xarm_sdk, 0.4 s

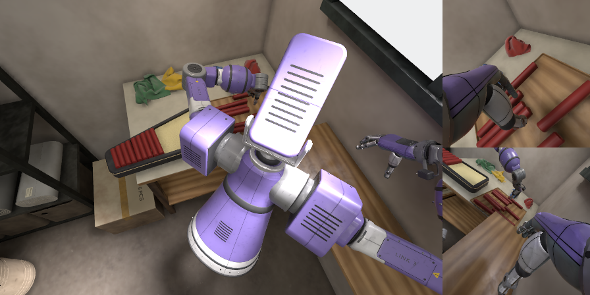R 330 -270 373, 0 0 -100, 47 88 0, 96, tips 15 -12 123, 21 106 124, 4 106 125, -13 107 122. L 533 281 128, -5 -5 -100, -74 -67 7, 25, tips 15 -20 124, 15 -74 125, 6 -44 74, -10 -40 66. Base. Camera -229 -63 1006, 41 30 -86, 60 -80 0
right.set_servo_cartesian([330.3, -270.1, 372.6, -179.8, -0.1, 152.2])
right.set_gripper_position(850)
right.move_thumb(15.0, -12.0, 123.1)
right.move_index(21.1, 105.7, 124.2)
right.move_middle(4.0, 106.2, 125.3)
right.move_ring(-12.5, 106.7, 121.6)
left.set_servo_cartesian([533.3, 280.8, 127.8, 176.2, -0.1, -48.2])
left.set_gripper_position(217)
left.move_thumb(14.8, -19.5, 124.1)
left.move_index(15.4, -74.3, 125.1)
left.move_middle(6.3, -43.8, 74.4)
left.move_ring(-9.9, -40.4, 66.0)
base.move(0.0, 0.0, 0.0)

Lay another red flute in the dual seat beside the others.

right.set_servo_cartesian([330.6, -270.4, 372.4, -179.9, -0.2, 152.2])
left.set_servo_cartesian([569.9, 217.6, 115.0, 179.8, 0.0, -38.7])
left.set_gripper_position(218)
left.move_thumb(14.9, -19.3, 124.1)
left.move_middle(6.3, -43.9, 74.5)
left.move_ring(-9.9, -40.3, 65.2)
base.move(-0.3, 0.0, 0.0)
